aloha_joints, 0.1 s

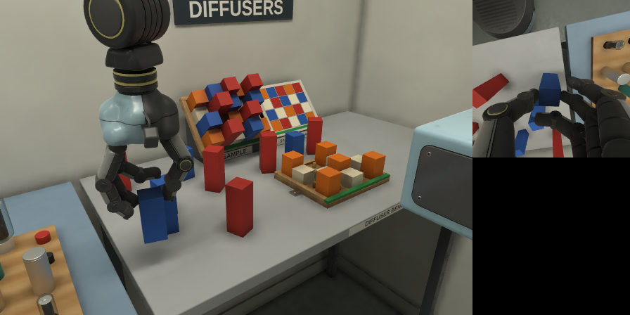R joints -46 36 -9 118 7 23 -44, 530 358 1005, 8 0 -100, 24 97 2, 35, tips 0 -33 177, 30 37 178, 0 25 179, -30 -17 149. Torso joints 655. Base. Camera 22 512 1286, 77 -50 -40, -55 -83 -2
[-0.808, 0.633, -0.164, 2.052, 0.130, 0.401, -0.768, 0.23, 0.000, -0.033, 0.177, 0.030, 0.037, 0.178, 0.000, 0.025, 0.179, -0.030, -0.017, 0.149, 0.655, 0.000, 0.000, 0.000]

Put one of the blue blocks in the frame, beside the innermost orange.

[-0.775, 0.573, -0.160, 2.056, 0.115, 0.459, -0.795, 0.13, 0.000, -0.024, 0.175, 0.030, 0.036, 0.178, 0.000, 0.013, 0.175, -0.030, -0.018, 0.149, 0.655, 0.000, 0.000, 0.000]
